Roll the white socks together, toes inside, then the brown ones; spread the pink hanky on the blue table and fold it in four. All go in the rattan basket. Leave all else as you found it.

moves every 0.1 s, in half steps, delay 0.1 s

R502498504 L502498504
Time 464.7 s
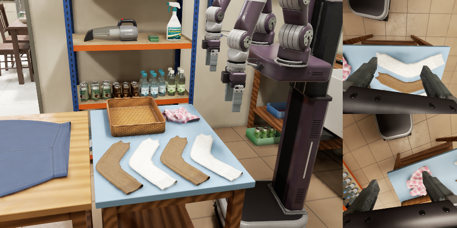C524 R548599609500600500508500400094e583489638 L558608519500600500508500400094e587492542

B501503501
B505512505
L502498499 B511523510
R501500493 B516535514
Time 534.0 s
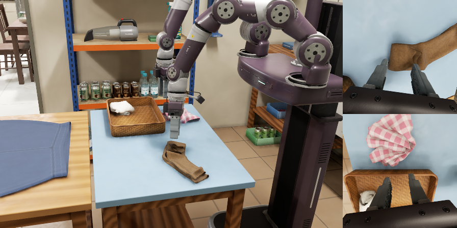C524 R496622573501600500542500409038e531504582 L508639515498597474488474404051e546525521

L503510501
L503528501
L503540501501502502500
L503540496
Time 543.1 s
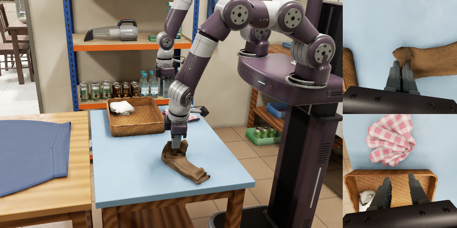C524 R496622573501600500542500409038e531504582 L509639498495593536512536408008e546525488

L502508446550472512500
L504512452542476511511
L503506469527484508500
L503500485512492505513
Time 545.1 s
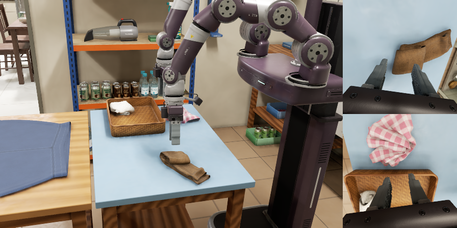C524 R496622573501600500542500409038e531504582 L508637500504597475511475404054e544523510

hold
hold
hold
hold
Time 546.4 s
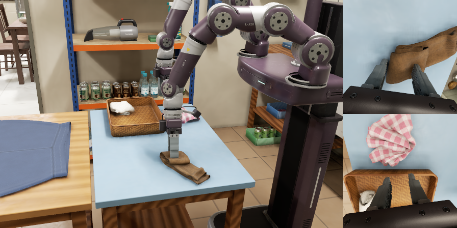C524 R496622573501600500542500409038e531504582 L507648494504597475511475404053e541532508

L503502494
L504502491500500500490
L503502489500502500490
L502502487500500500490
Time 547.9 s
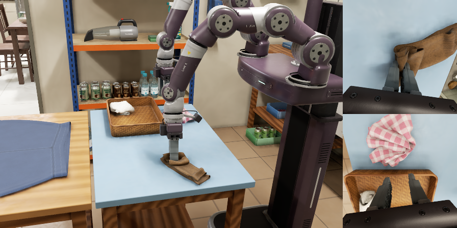C524 R496622573501600500542500409038e531504582 L507649490504597475510474404011e541534505

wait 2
L504500498503500501500
L505494497507500501500
L509476491523498501500
L513456486539496504500
L514448479547486511500
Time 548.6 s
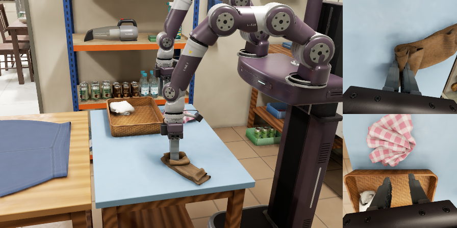C524 R496622573501600500542500409038e531504582 L508647489504598481511481402011e541531501

L515456473546474513500
L517468468545462516500
L518476467544456517500
L517476465544454517500
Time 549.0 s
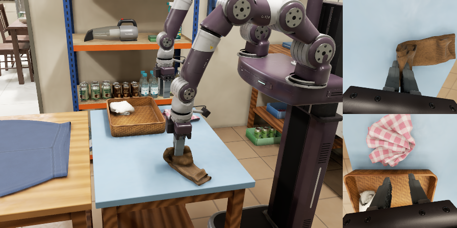C524 R496622573501600500542500409038e531504582 L511639484495599513527514405010e547521486

L517478464542452518500
L519490460539452522500
L523502455535454526500
L526514452532452530500
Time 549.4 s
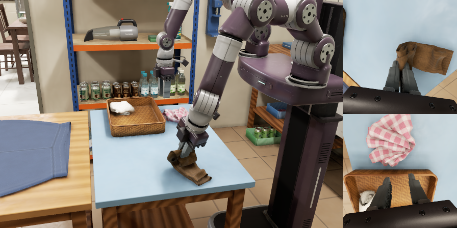C524 R496622573501600500542500409038e531504582 L514635477474590536552544427010e557522471

L525518450528454530510
L522516461522466524505
L516508475513478516516
L510502490
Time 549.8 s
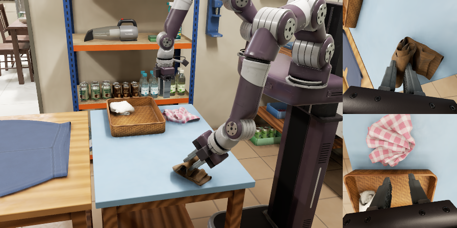C524 R496622572501600500542500409038e531504582 L519638467446574541559568456014e567531458

R501500502500500500503 L506496494501496502521
R503498496 L513486491
R506498485501498502506 L525476479
R513498454500496504500 L537466464495506496500
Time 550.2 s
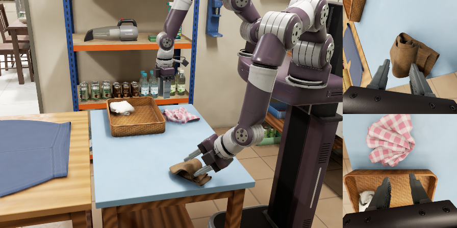C524 R496622572501600500542500409041e531504582 L521638464442571540559570461044e570531456

R523498421498494505507 L545458448489516492497
R527498403497492506500 L546454429479530486500
R528500398497492506507 L548454417472540481497
R528500393497492506500 L548452408464546476500
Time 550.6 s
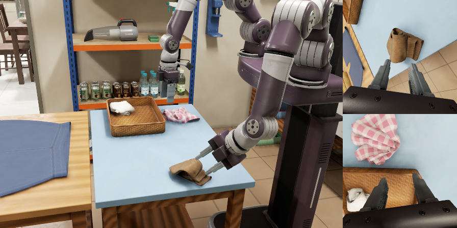C524 R500622558497600500545501411054e534504573 L529630454449576540557565449041e576523453

R528500393497492506507 L546454409464546476500
R527498396494492506500 L540458419468542479500
R527498396494492506507 L532466434474534482500
R528498393497492506500 L520478462484520488500
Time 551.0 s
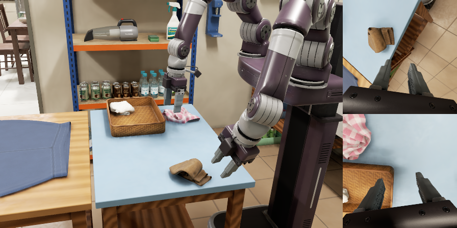C524 R506622536492600498550502414068e540505560 L538621435473590533544542421038e579515452

R528500393497490506507 L508490486492508493500
R527504396494490506500
R527508399491492505504
R524518402488492502500
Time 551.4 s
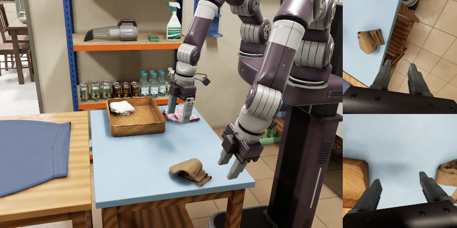C524 R511623514488599496555503417082e546509549 L540619430480594528539534414038e579513452

R521524406484490500504
R520528407481490499500
R519528410481490499503
R520528412482490501500
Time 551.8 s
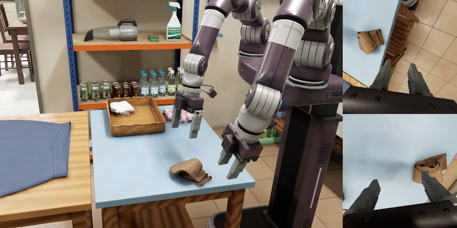C524 R516627494488598486560496420090e549518540 L540619430481594528539533414038e579513452

R518526417484490500500
R514516442488494500500
R507508471493498499500
R504502491496498500500
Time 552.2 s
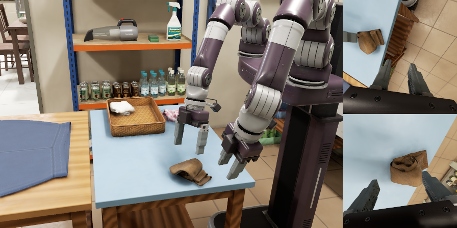C524 R519633477490597477565489425093e551527534 L540619430481594528539533414038e579513452

R502498499
hold
hold
hold
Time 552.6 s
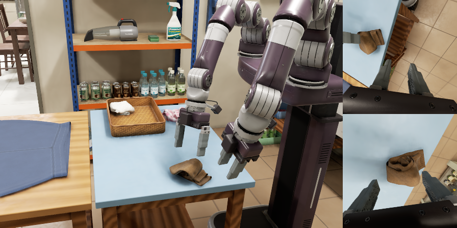C524 R520633476490596475566487426093e551528533 L540619430481594528539533414038e579513452

hold
R500498504 L500498504
hold
R500498504
L502496504
hold
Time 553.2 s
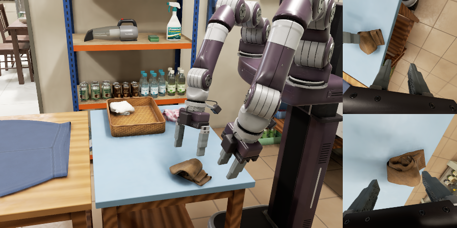C524 R519633476490596475566487426093e551528533 L540619430481594528539533414038e578513452

hold
R501502502
R503508501
R505526497499502498500
R508546493
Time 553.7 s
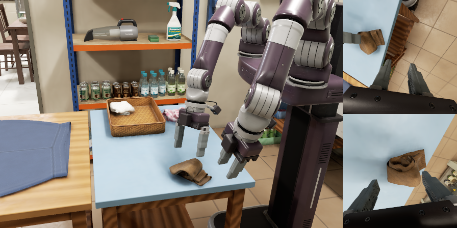C524 R519634476490596475566487426093e551528533 L540619431481594528539533414038e578513452

R509556491498502501500
R509552491498502501500
R510540492
R508524493498500501483
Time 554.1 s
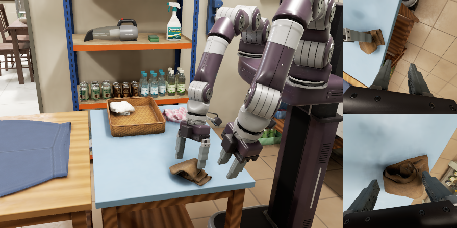C524 R521645474490596475564487425093e551538530 L540619430481594528539533414038e578513452

R505510497
R504504500500500500490
R503502501499500498490
R502500499500500500490
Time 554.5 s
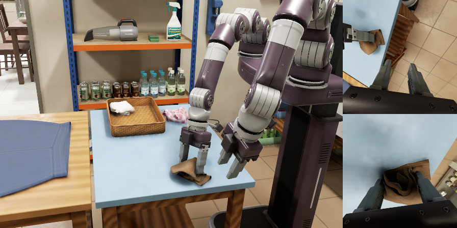C524 R522649473490596474564487425069e551541529 L540619431481594528539533414038e578513452

R502500499498500501490
R502500499498500501490
R503500501500500500490
R503500501500500500490
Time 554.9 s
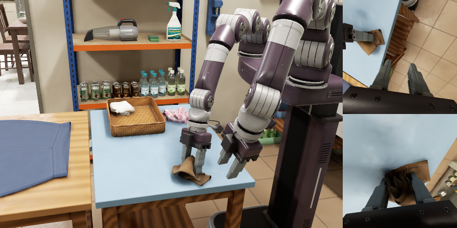C524 R522649472490596474564486425049e551542529 L540619430481594528539533414038e578513452

R503500501500500500490
R501498502500500500490
R501498502500500500490
R501498502500500500490
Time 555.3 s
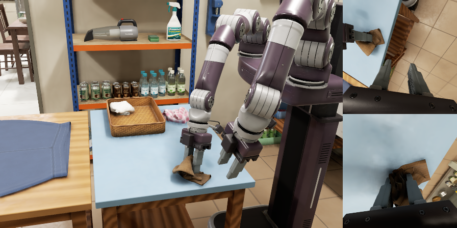C524 R522649472490596474564486425030e551542529 L540619431481594528539533414038e578513452

R501500502500500500490
R502500504500500500490
hold
hold
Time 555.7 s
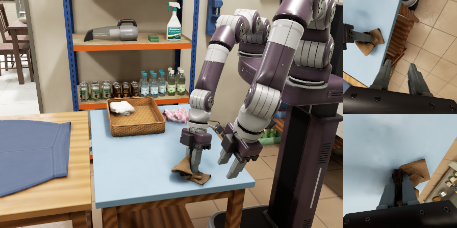C524 R522649472490596474564486425015e551543529 L540619431481594528539533414038e578513452

hold
R501498502500500500494
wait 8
R502496504
R500490504
R498470508
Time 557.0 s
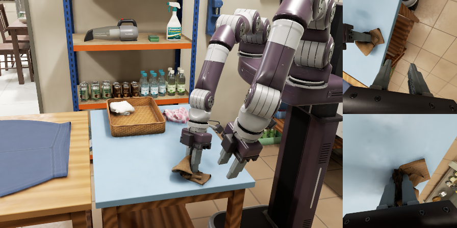C524 R522649472490596474564486425015e551542529 L540619431481594528539533414038e578513452

R493448513
R489434526500502500500
R484434541502506499500
R473444567504512500500
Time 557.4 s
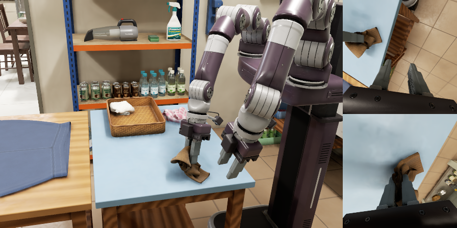C524 R521641475490596474564486424015e551534531 L540619430481594528539534414038e578513452

R467458589507518501500
R463468603507520501500
R463470607508520502500
R463470607508522502500
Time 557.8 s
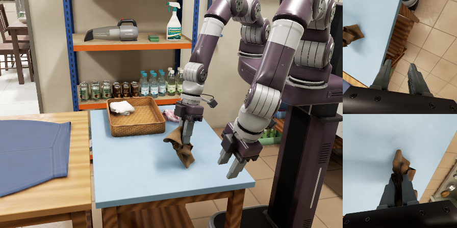C524 R514631491487597478555489417015e548521540 L540619431481594528539534414038e578513452

R463470607510522501500
R461470608509522500500
R461470608507522501500
R460468611508522502500
